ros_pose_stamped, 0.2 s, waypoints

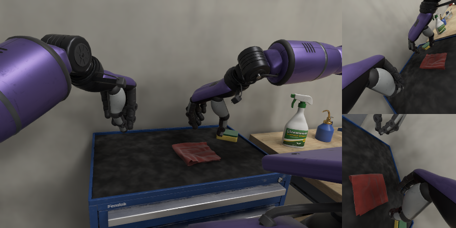R 806 124 84, 24 -23 -94, 78 62 5, 84, tips 26 25 218, 37 136 220, 7 136 219, -22 136 213, -48 139 191. L 753 470 136, 21 -15 -97, -80 54 -26, 0, tips 25 -73 217, 37 -92 220, 7 -91 219, -22 -92 213, -48 -95 191. Camera 12 541 431, 90 -29 -32, -29 -96 5
right_pose: {position: {x: 0.8055, y: 0.1235, z: 0.0842}, orientation: {x: 0.434, y: 0.885, z: -0.051, w: 0.161}}
right_gripper: {position: 0.0845}
right_thumb: {thumb_x: 0.0264, thumb_y: 0.0254, thumb_z: 0.2181}
right_index: {index_x: 0.0367, index_y: 0.1363, index_z: 0.2198}
right_middle: {middle_x: 0.0071, middle_y: 0.1359, middle_z: 0.2192}
right_ring: {ring_x: -0.0217, ring_y: 0.1359, ring_z: 0.2126}
right_little: {little_x: -0.0477, little_y: 0.1390, little_z: 0.1912}
left_pose: {position: {x: 0.7531, y: 0.4696, z: 0.1359}, orientation: {x: -0.464, y: 0.876, z: -0.115, w: 0.061}}
left_gripper: {position: 0.0000}
left_thumb: {thumb_x: 0.0248, thumb_y: -0.0726, thumb_z: 0.2168}
left_index: {index_x: 0.0371, index_y: -0.0920, index_z: 0.2196}
left_middle: {middle_x: 0.0068, middle_y: -0.0908, middle_z: 0.2191}
left_ring: {ring_x: -0.0219, ring_y: -0.0918, ring_z: 0.2127}
left_little: {little_x: -0.0480, little_y: -0.0954, little_z: 0.1909}

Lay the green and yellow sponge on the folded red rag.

right_pose: {position: {x: 0.8107, y: 0.1147, z: 0.0889}, orientation: {x: 0.500, y: 0.851, z: -0.054, w: 0.150}}
right_gripper: {position: 0.0898}
right_thumb: {thumb_x: 0.0265, thumb_y: 0.0235, thumb_z: 0.2181}
right_index: {index_x: 0.0367, index_y: 0.1397, index_z: 0.2196}
right_middle: {middle_x: 0.0074, middle_y: 0.1402, middle_z: 0.2197}
right_ring: {ring_x: -0.0217, ring_y: 0.1409, ring_z: 0.2127}
right_little: {little_x: -0.0485, little_y: 0.1450, little_z: 0.1912}
left_pose: {position: {x: 0.7530, y: 0.4696, z: 0.1358}, orientation: {x: -0.464, y: 0.876, z: -0.115, w: 0.061}}
left_thumb: {thumb_x: 0.0267, thumb_y: -0.0743, thumb_z: 0.2164}
left_index: {index_x: 0.0377, index_y: -0.0903, index_z: 0.2194}
left_middle: {middle_x: 0.0071, middle_y: -0.0905, middle_z: 0.2189}
